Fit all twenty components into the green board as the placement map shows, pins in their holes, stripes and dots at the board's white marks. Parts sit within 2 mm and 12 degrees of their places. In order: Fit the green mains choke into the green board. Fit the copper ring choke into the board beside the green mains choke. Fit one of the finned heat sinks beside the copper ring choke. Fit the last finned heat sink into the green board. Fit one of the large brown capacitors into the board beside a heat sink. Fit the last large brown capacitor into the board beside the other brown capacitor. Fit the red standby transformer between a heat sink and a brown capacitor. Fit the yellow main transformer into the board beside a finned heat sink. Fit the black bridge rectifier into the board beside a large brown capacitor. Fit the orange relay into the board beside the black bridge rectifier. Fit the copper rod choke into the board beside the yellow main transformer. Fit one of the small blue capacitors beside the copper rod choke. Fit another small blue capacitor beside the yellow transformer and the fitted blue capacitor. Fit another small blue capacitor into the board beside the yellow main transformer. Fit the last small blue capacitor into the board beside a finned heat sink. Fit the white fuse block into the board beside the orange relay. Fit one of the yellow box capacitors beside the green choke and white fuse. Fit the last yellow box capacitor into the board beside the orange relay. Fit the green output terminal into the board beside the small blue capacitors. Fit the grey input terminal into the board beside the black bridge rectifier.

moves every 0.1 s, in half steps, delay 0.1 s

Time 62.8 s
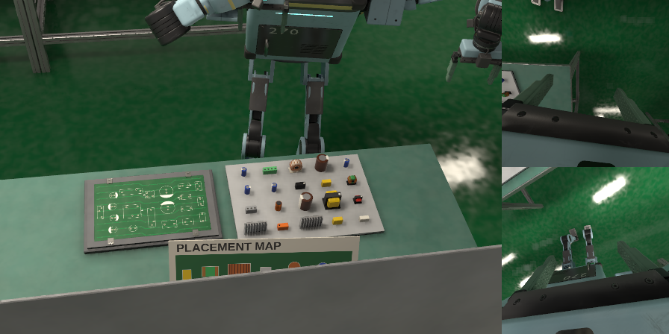C550 R524785616500600499400500502110e459768594 L673802589500600500600500498110e698759660

hold
B500499500
B501497499
B503494499
B505491498
B507487497
B508484496
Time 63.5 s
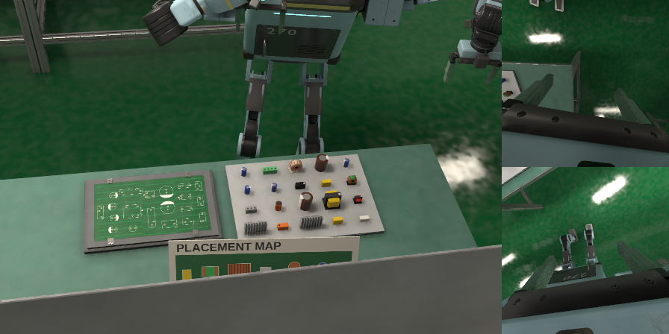C550 R521785615500600499400500503110e455768593 L670802587500600500600500497110e694759658

B509482496
B510480496
B511477495
B513474494
B514472494
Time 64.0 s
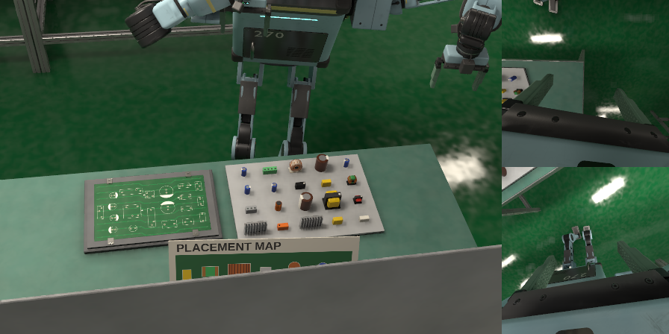C550 R508785610500600499400500504110e442768589 L657802580500600500600500495110e682759650

B515470494
B516468493
B516466492
B517464492
B518463492
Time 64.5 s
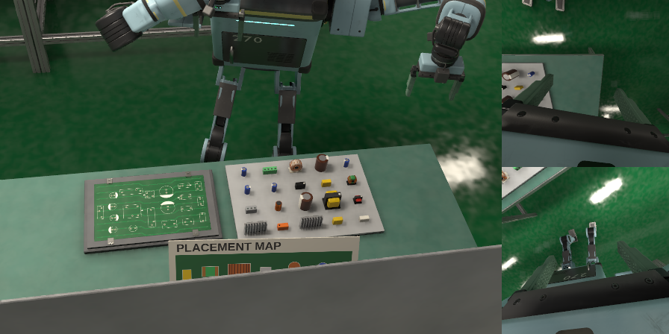C550 R489785603500600499400500507110e421768584 L637802569500600500600500493110e663759638

B519462492
B519461491
B519461491
B519460491
B519461492
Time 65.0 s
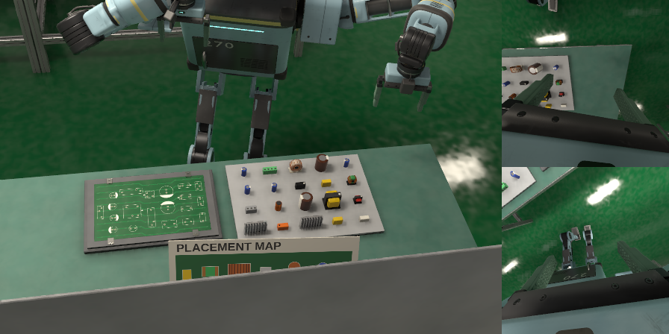C550 R465785596500600499401500510110e396768579 L612802557500600500599500490110e640759625

B520461491
B520461491
B519461491
B518462492
B518463492
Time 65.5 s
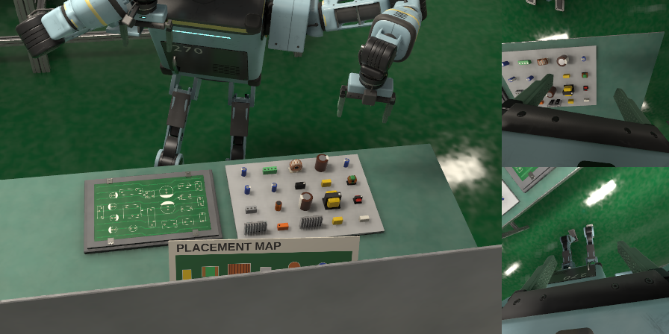C550 R440785589500600499401500514110e372768575 L586802545500600500599500486110e617759613

B517464492
B517466493
B516469493
B515471493
B513472494
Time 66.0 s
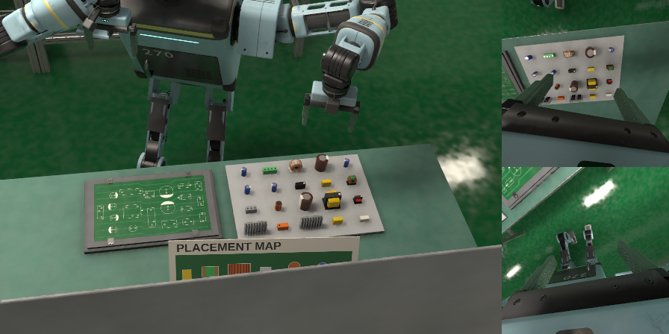C550 R419785584500600499401500516110e350768572 L563802536500600500599500483110e596759603

B512474495
B511476495
B510479495
B509483496
B508486497
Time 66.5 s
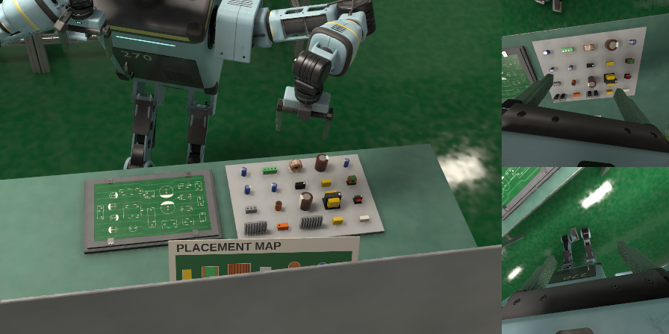C550 R404785581500600499402500518110e336768570 L547802530500600500598500482110e583759597

B506488497
B505490498
B503494499
B501497500
hold
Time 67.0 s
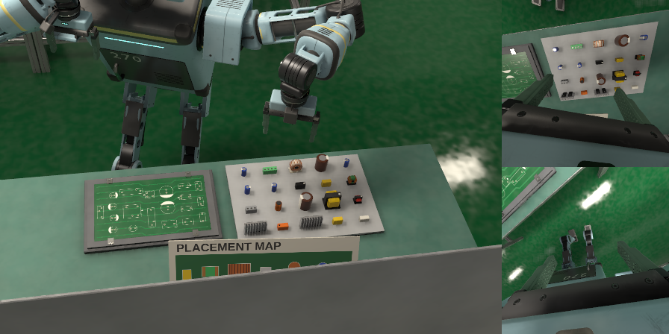C550 R398785580500600499402500519110e331768569 L541802528500600500598500481110e578759594

hold
hold
hold
hold
L504500500500498500500
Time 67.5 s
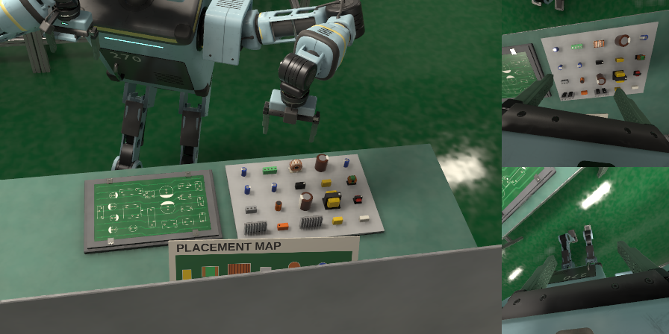C550 R398785580500600499402500519110e331768569 L541802528500600500598500481110e578759595

L508500499500492500500
L516500499498486500500
L524502498498480500500
L530502498498472498500e503502514
L538504497498466498500e503500516
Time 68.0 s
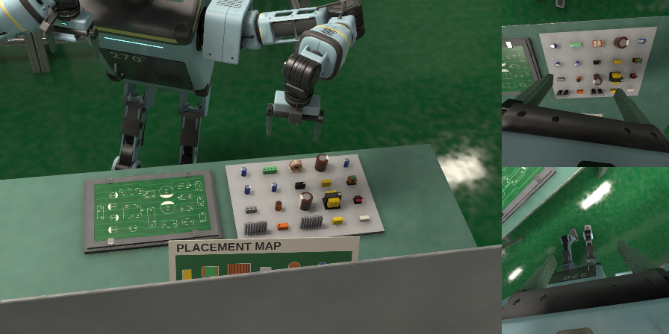C550 R398785580500600499402500519110e331768569 L545802528500600499600500493110e578760597

L542504499498462500500e505506518
L548506500498456500500e507512520
L554510502496450500500e508514522
L556512504496448500500e510520521
L556516504498446500500e509522519
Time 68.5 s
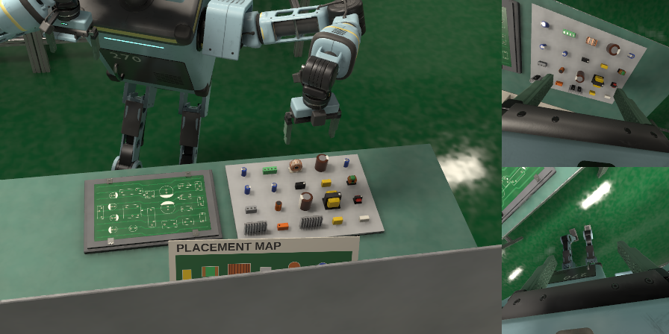C550 R398785580500600499402500519110e331768569 L557804527501600496594501533110e581763602

L559520506500444502500e507520518
L559522508500444502500e507522520
L557524510498442502500e507524518
L557528510500442502500e507526516
L553530510500444502500e507528512
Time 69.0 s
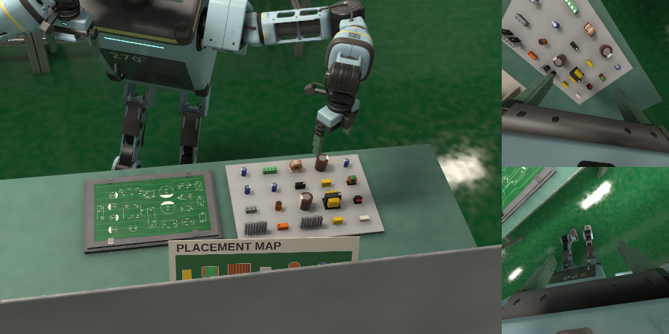C550 R398785580500600499402500519110e331768569 L573810529500600495564503577110e583770607

L547532511502446502500e507530510
L545532511502448500500e505526510
L541532509502452500500e504526506
L535530509502454502500e504526506
L531528508502458502500e504524502
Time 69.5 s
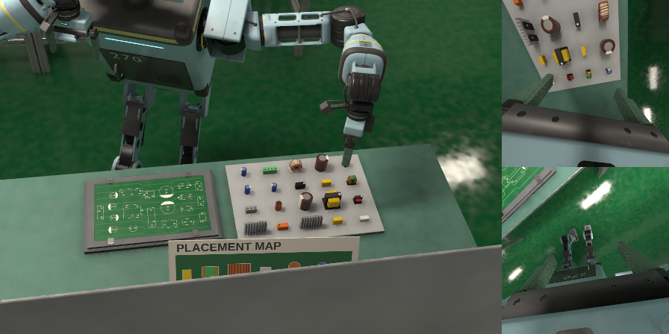C550 R398785580500600499402500519110e331768569 L585819531500600497520503598110e584777609

L527528508502464500500e502520502
L521526507502470500500e502518500
L517520507502474500500e502516498
L514514503502480500500e500506502
L510514503502486500500e500506500
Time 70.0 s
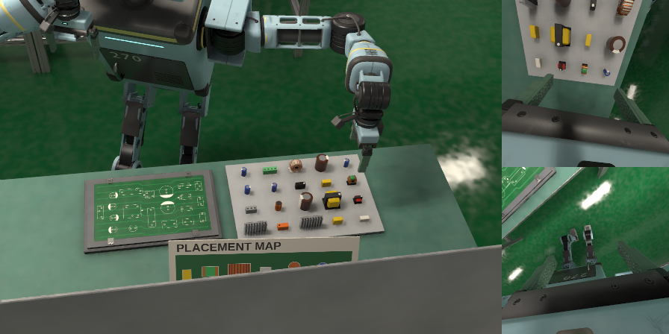C550 R398785580500600499402500519110e331768569 L591825533500600499490501599110e584781610

L504508502500490500500e500504502
L502502500500496500500e500504502
hold
L500500500
hold
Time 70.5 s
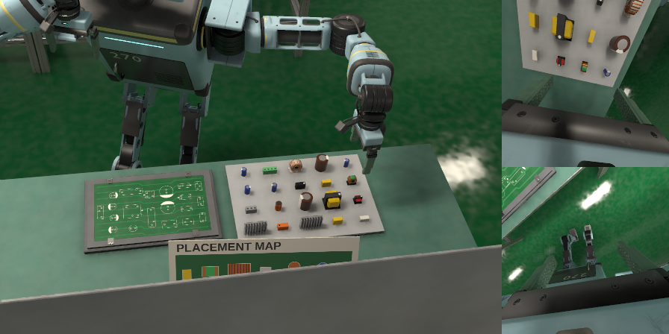C550 R398785580500600499402500519110e331768569 L592827533500600500484500599110e585782610

L500500500500500500460
L500506500500500500460
L498518500500500500460
L498526498500500500460
L498530496500500500460
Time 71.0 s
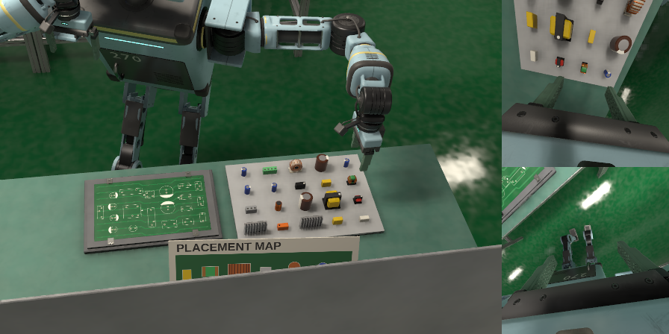C550 R398785580500600499402500519110e331768569 L592830533500600500484500599061e585782610

L498542496500502500465
L498558496
L498560496
L500548498
L500528500
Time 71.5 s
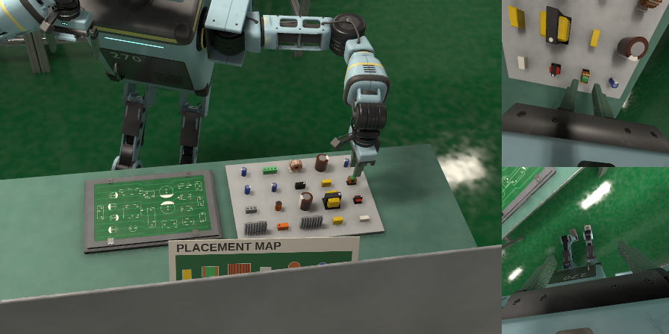C550 R398785580500600499402500519110e331768569 L591843532500600500485500599026e584782609

L500510500
hold
hold
L500502500
L500512500
L498524498
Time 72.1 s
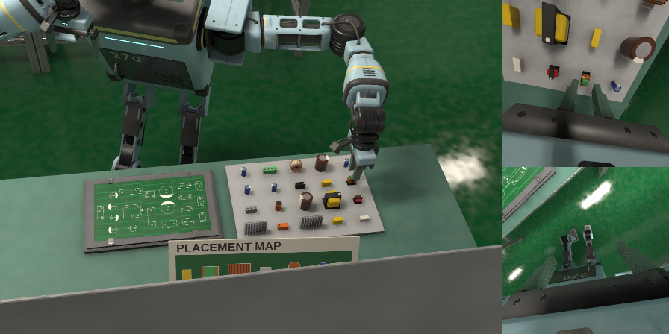C550 R398785580500600499402500519110e331768569 L591845532500600500485500599026e584782609

L498530498
L500530500
L500522500
L500514500
L500506500
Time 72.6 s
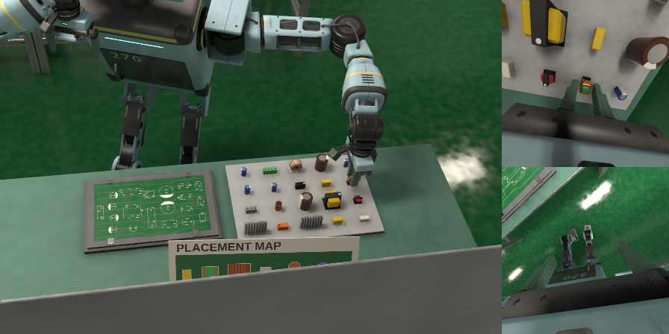C550 R398785580500600499402500519110e331768569 L591852532500600500485500599026e584783608

hold
hold
L500500500500500500474
hold
hold
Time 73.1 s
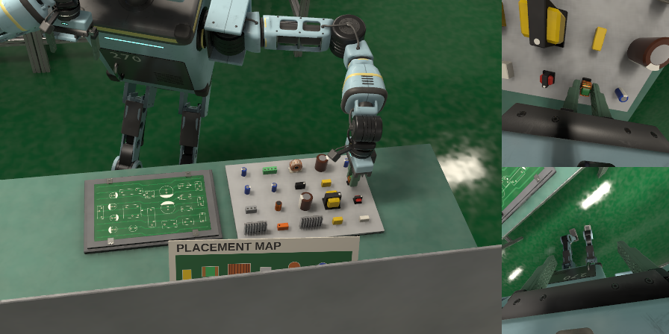C550 R398785580500600499402500519110e331768569 L591852532500600500485500599013e584783608

hold
L500490500
L500474500
L490454497e500504506
L473436490e500506502
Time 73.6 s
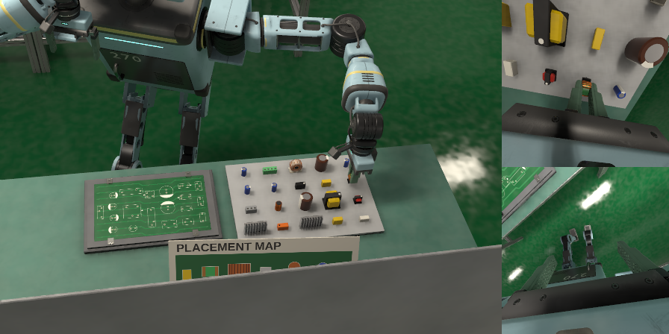C550 R398785580500600499402500519110e331768569 L590847532500600500485500599012e584783608

L449438482
L422462472
L401484465
L389496460
L385500458
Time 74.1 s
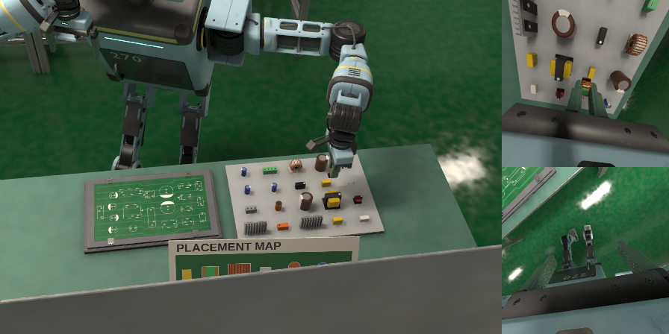C550 R398785580500600499402500519110e331768569 L569837524501600500485500599012e584784600

L383502458
L381502459
L381502459
L383500458
L385500460e464514416
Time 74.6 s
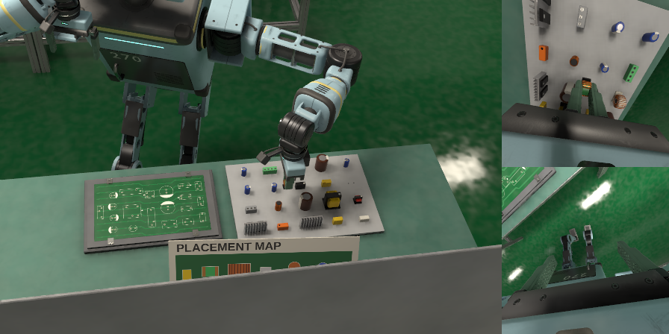C550 R398785580500600499402500519110e331768569 L537837513501600500485500599012e578790579

L385502460
L383500458
L383502458
L383500458
L385500460e424506421
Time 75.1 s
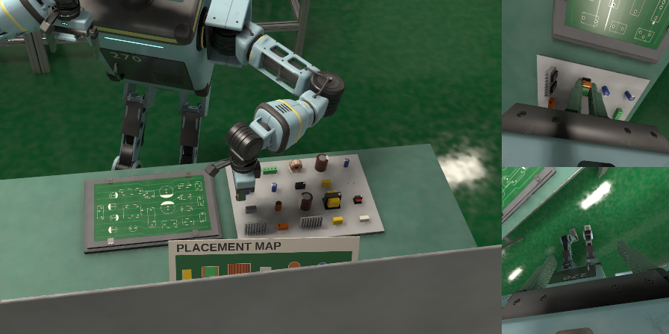C550 R398785580500600499402500519110e331768569 L505837502501600500485501599012e561794554

L385502462
L391510464
L405524469
L434534477
L461534487
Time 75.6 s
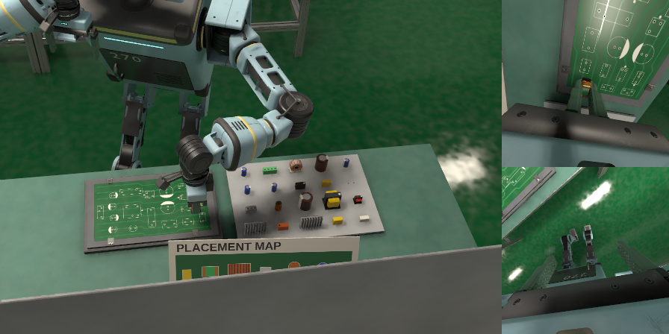C550 R398785580500600499402500519110e331768569 L479842494501600499485501599012e541797539

L481524493
hold
hold
hold
hold
L502510498
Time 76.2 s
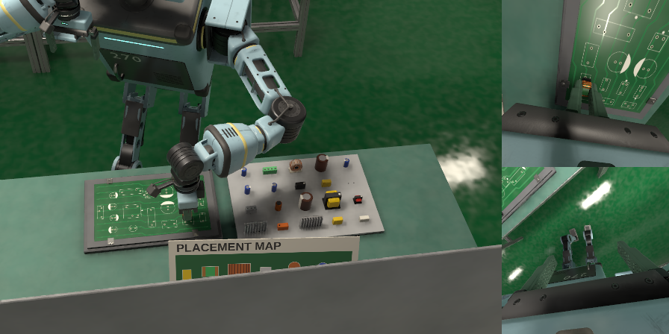C550 R398785580500600499402500519110e331768569 L476845493501600499485501599012e539798538

L502520498498502502500
L502520500
L502512500500500500500
L500508500
L500508500
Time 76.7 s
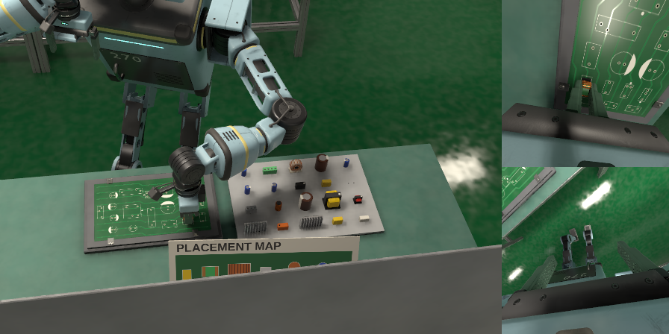C550 R398785580500600499402500519110e331768569 L477849493500600499485501599012e540800539

hold
L500502500
hold
hold
L500502500500500500518
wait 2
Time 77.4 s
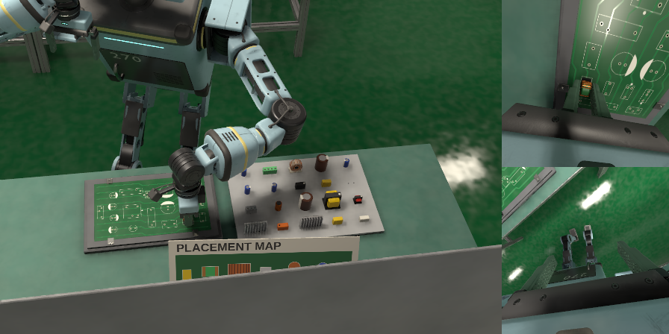C550 R398785580500600499402500519110e331768569 L477849492500600499485501599030e540800539

hold
L500488500
L500470500
L511452507
L527438518
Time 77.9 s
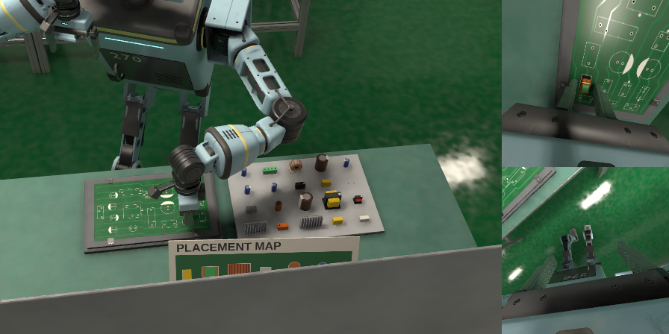C550 R398785580500600499402500519110e331768569 L478844493500600498486502599030e541798539

L553446534
L580470552
L599492567
L606500572e596484585
L610498574
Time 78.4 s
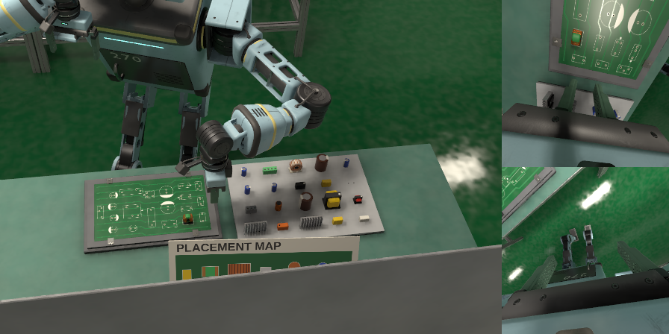C550 R398785580500600499402500519110e331768569 L499837508500600498485502599030e561794554

L610498574
L612500574
L610500574
L610498574
L610498576
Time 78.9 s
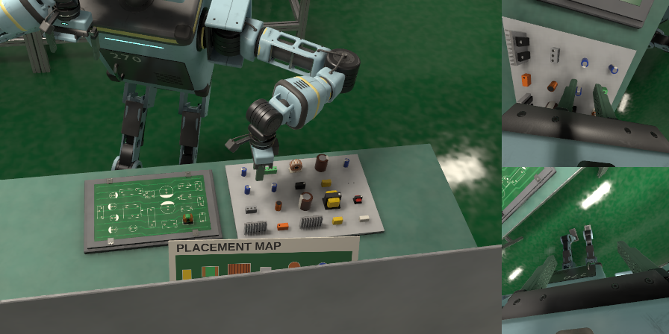C550 R398785580500600499402500519110e331768569 L529836528500600498485501599030e581788586

L603502571
L593510563
L570518547502500498500
L544526529
L521524513
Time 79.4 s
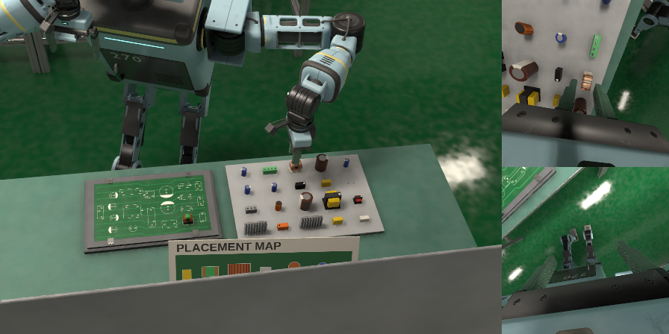C550 R398785580500600499402500519110e331768569 L550840542500600499486501599030e584781612

hold
hold
L500500500
hold
L500508500
L498522500
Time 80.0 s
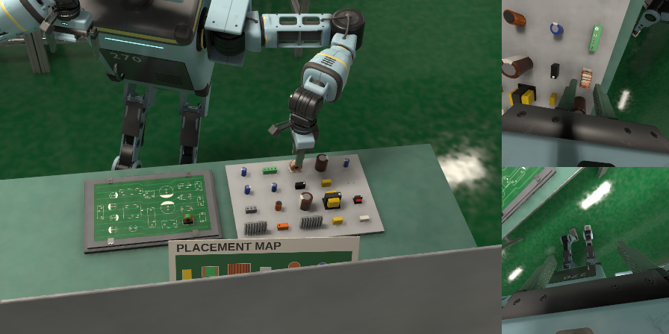C550 R398785580500600499402500519110e331768569 L551842542500600499485501599030e584781612

L498532500500498500500e502510498
L500534500e502508500
L500530500
L500524502
L500512500
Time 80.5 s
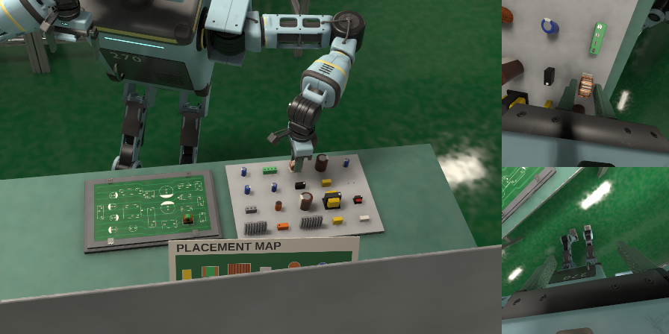C550 R398785580500600499402500519110e331768569 L551850543500600500485500599030e584782611

hold
hold
hold
L500500500500500500470
hold
hold
